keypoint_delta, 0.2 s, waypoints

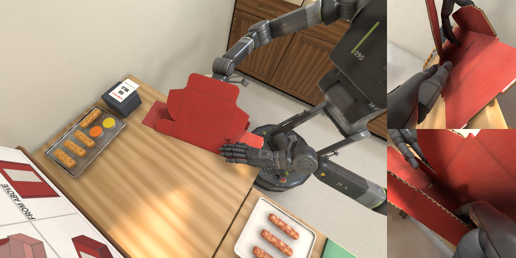R 71 674 419, -10 97 -21, -37 -23 -90, 85, tips 15 -3 124, 21 97 125, 4 97 125, -12 98 121, -28 98 106. L 186 691 220, -40 91 -12, 85 31 -43, 30, tips 55 -104 74, 25 -144 96, 4 -153 102, -18 -145 98, -40 -123 85. Base. Camera 1539, -1 88 48, 100 1 0

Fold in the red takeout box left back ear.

R499515497507496507510509513t500500500i500500500m501497503r500499500l500499501 L499505501493496503519509493t500500500i517514511m500500500r500500500l500500500 B500500500
